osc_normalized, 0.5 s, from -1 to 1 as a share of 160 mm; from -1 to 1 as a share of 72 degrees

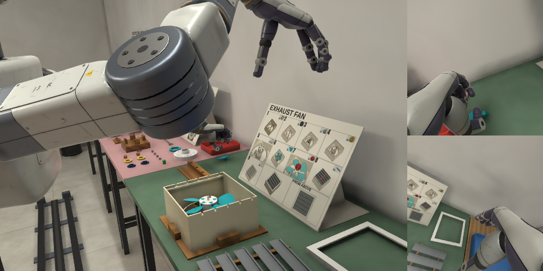R 623 -123 1260, 0 0 -100, 100 0 0, 96, tips 15 -12 123, 21 106 124, 4 106 125, -13 107 122, -28 104 102. L 646 594 865, 38 -4 -92, -83 -45 -32, 12, tips 17 -28 106, 18 -67 108, 6 -44 74, -10 -40 66, -21 -39 59. Base. Camera 353 -762 1346, 14 95 -29, 98 -17 -8

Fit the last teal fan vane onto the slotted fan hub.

[0.000, 0.000, 0.000, 0.000, 0.000, 0.000, -1.00, 0.000, 0.000, 0.000, 0.000, 0.000, 0.000, 0.000, 0.000, 0.000, 0.000, 0.000, 0.000, 0.000, 0.000, 0.000, 0.010, 0.030, -0.059, 0.002, -0.003, 0.011, 0.74, 0.000, 0.000, 0.000, 0.000, 0.000, 0.000, 0.000, 0.000, 0.000, 0.000, 0.000, 0.000, 0.000, 0.000, 0.000, 0.000, 0.000, 0.000]
